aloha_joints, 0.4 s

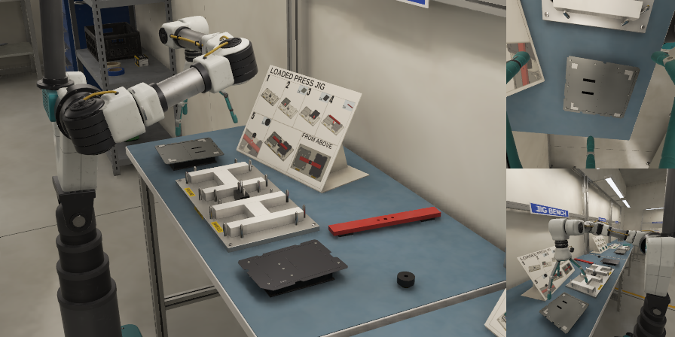R joints 109 -2 -87 100 104 -90 -53, 435 213 984, 0 -1 -100, -92 40 0, 175, tips 0 -111 190, 96 55 191, -96 55 191. Torso joints 290. Base. Camera -158 -1678 1693, 34 85 -40, 92 -39 -3
[1.894, -0.044, -1.519, 1.753, 1.811, -1.574, -0.926, 1.00, 0.000, -0.111, 0.190, 0.096, 0.055, 0.191, -0.096, 0.055, 0.191, 0.290, 0.000, 0.000, 0.000]

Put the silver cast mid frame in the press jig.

[1.796, -0.162, -1.580, 1.684, 1.700, -1.529, -1.220, 1.00, 0.000, -0.112, 0.189, 0.098, 0.056, 0.189, -0.097, 0.056, 0.189, 0.290, 0.000, 0.000, 0.000]
